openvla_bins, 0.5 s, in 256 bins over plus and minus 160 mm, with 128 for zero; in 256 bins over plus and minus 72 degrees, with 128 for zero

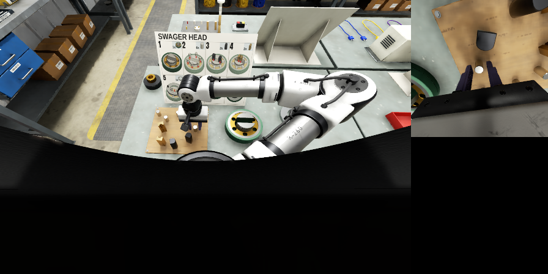R -47 -45 617, 0 45 89, -100 -3 1, 32. Base. Head 0 63. Camera 560, 0 -45 -89

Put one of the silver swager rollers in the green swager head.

128 128 127 128 128 128 63 128 128 128 128 128
